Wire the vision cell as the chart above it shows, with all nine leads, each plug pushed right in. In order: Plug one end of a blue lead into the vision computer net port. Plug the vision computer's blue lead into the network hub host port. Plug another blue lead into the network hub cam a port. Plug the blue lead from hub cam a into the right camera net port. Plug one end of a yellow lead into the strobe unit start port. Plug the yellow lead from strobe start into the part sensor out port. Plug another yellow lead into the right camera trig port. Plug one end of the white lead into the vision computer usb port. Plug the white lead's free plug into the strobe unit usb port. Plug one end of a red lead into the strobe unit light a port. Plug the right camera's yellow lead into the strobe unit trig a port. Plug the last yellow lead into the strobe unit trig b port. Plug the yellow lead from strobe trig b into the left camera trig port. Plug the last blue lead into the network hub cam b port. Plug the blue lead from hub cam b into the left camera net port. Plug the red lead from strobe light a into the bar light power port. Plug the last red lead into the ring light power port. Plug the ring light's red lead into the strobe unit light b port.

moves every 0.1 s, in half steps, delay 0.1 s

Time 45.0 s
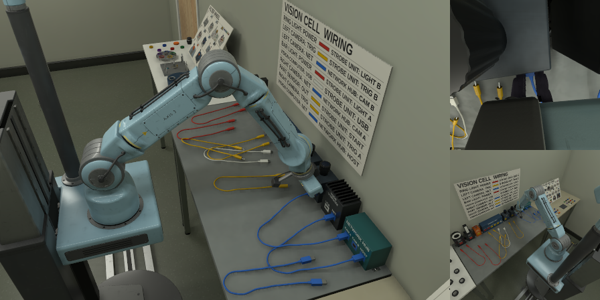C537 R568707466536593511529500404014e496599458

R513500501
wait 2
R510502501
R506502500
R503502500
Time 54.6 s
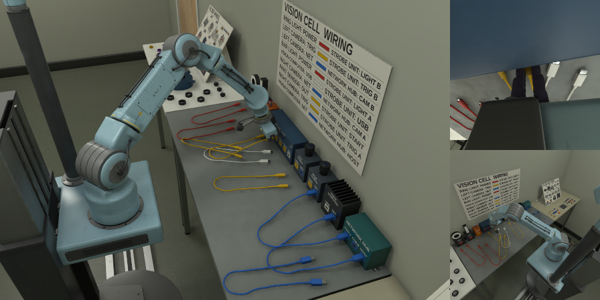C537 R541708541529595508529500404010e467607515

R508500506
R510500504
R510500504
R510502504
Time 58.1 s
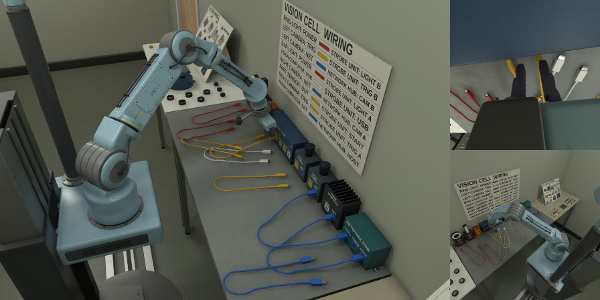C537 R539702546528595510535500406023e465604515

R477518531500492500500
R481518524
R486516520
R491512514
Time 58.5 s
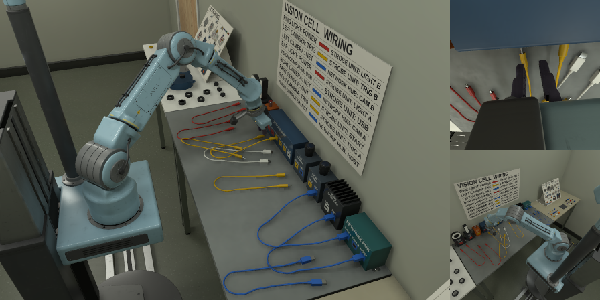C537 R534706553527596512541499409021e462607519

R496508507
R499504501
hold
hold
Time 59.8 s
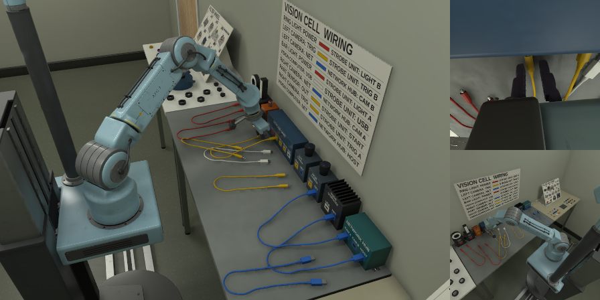C537 R533713555526596513543500410021e464611520

R501506499
hold
hold
R500498500500500500479
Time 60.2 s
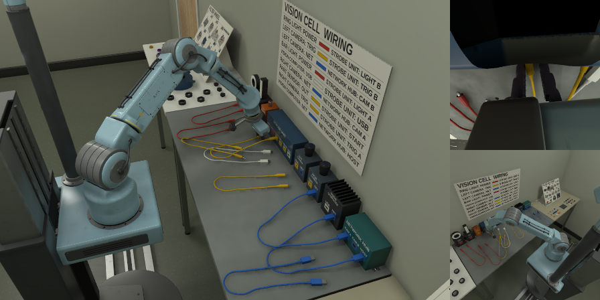C537 R533714555526596513543500410021e465612520

hold
R500500500
hold
hold
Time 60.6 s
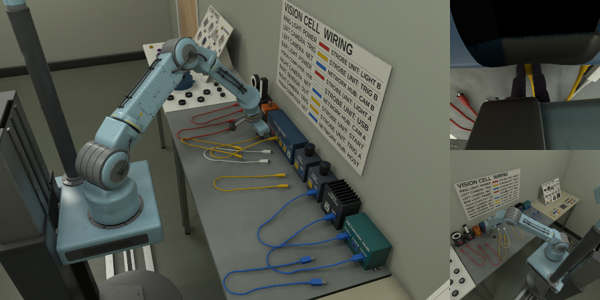C537 R533714555526596513543500410011e465612520

hold
hold
hold
hold
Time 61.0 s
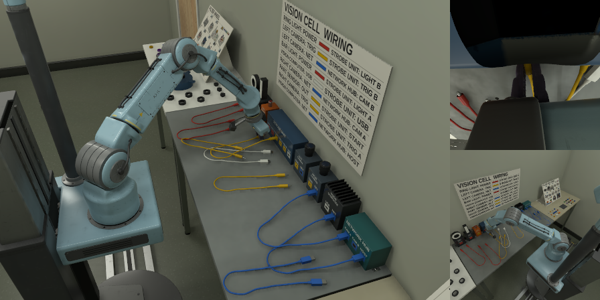C537 R533714555526596513543500410010e465612520

R499496501
R499492501
R497486503
R496480507
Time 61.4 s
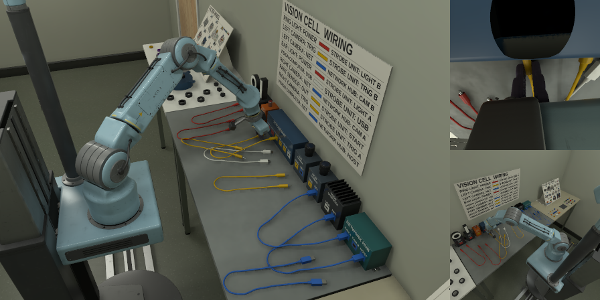C537 R533713555526596513543500410010e464611520

R494476517500502500500
R491478525500504500500
R490486535500508500500
R488494542500510500500
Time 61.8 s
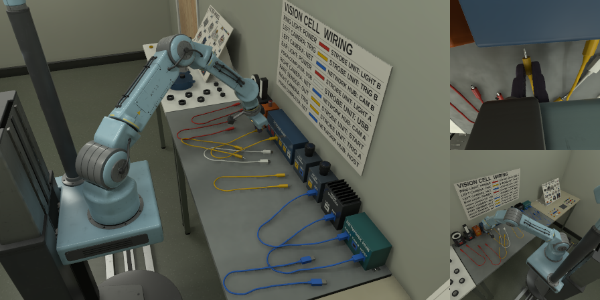C537 R531708560526596512540500408010e460611523

R488500545500510500500
R490500544500510500500
R491500540500510500500
R493500538500508500500
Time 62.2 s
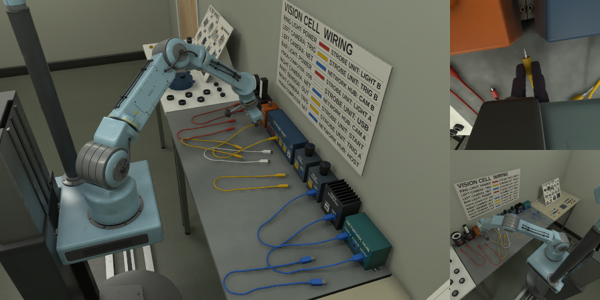C537 R529708569527596510533500406010e456615527

R496500533500506500500
R500500525500504500500
R504500513
R506498506500502500500
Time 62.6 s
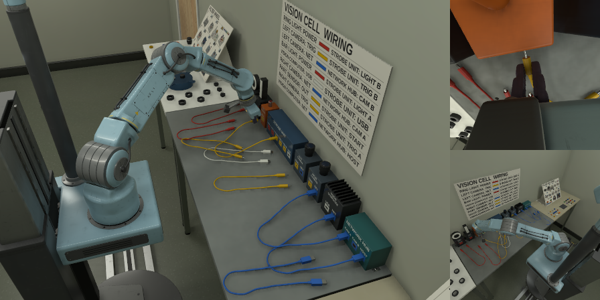C537 R529708575527596509530500405010e455620531

R504500501
hold
hold
hold
hold
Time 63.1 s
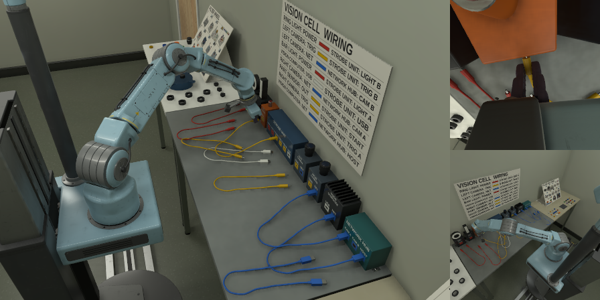C537 R529708575527596508529500404010e455621531

hold
R503498500
R507496501
R507498501
R506500503
R506502503
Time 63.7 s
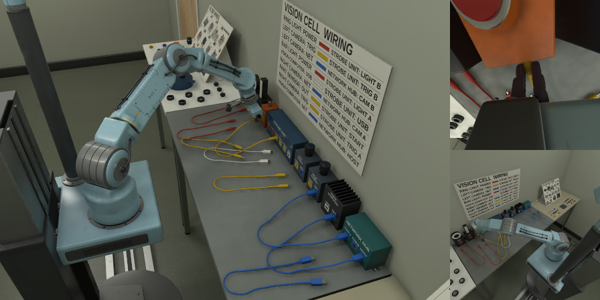C537 R530707575528596508529500404010e456622531

R507500501
R508498503
R508500503
R510500501501500499500
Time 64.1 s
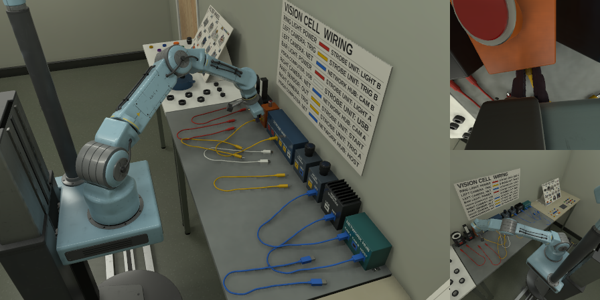C537 R532708576527596508529500404010e457623531

R510498501
R510498501
R511500503
R514500503
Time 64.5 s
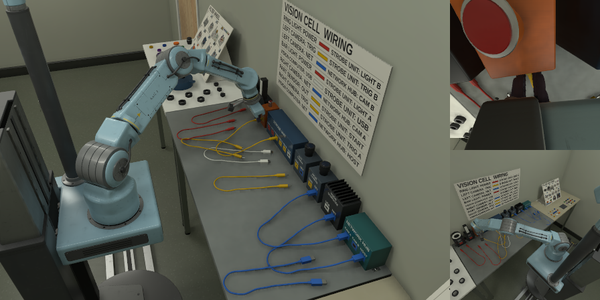C537 R533708576527596508529500404010e458624530

R514500503
R514500503
hold
hold
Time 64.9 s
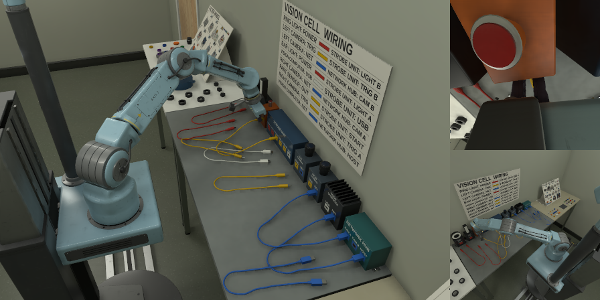C537 R534708577527596508529500404010e459625530

R507500499
R504500499
R501500499
R497500497
hold
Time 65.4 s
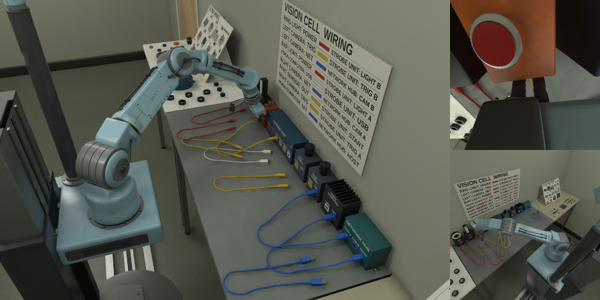C537 R534708576527596509529500404010e459624530

hold
R499498499500502500515
R499498499500502500508
hold
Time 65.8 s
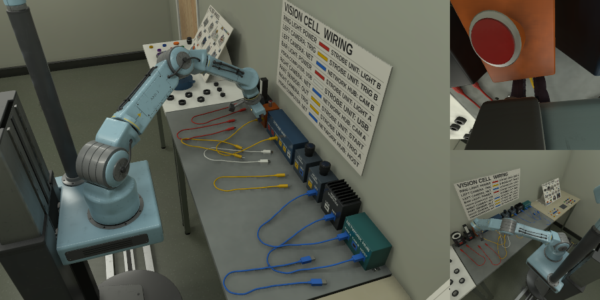C537 R533707577528596509529501404019e458624530

R500500500
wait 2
R499496499
R497492500
R494484497
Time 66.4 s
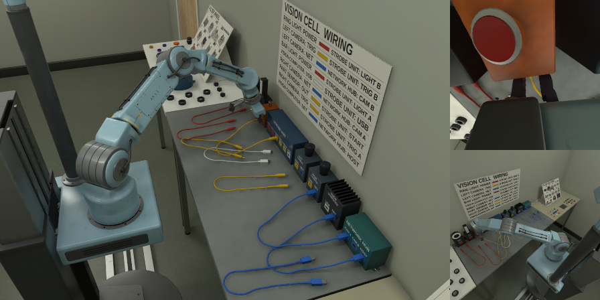C537 R533707577528596509529501404018e458624530

R490478496
R486476489500502500500
R483480480499506501500
R483488466500514500500e472476503
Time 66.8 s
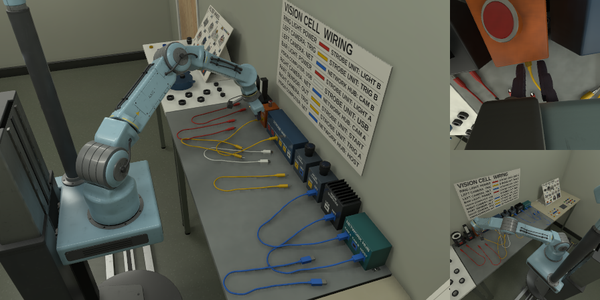C537 R531703575528596509528501404018e456619530

R482498453500522500500
R478502446500526500500
R479502442500528500500
R478504440500528500500
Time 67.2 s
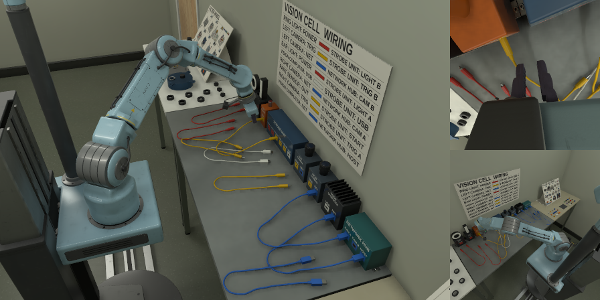C537 R527702564529596504511501401018e448612529

R476504439497528500500
R475504438497528500500
R473502439500530500504
R476502439500528500500
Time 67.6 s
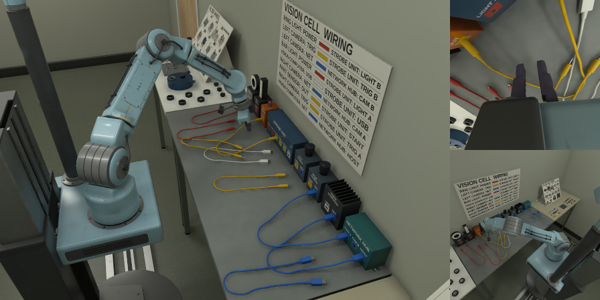C537 R521703551529596497490500401019e442608529

R475502438500528500500
R476500436500528500497
R478500440499528501500
R480502452499526501500
